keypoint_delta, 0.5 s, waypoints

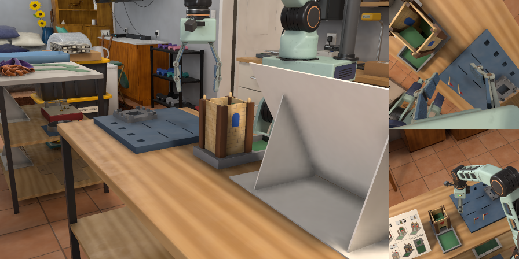R 10 192 1075, 1 100 0, -100 1 -3, 91. Base. Camera 1183, 0 29 96, 100 -1 0

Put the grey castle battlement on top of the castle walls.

R374556626516502416477499586 B500500500
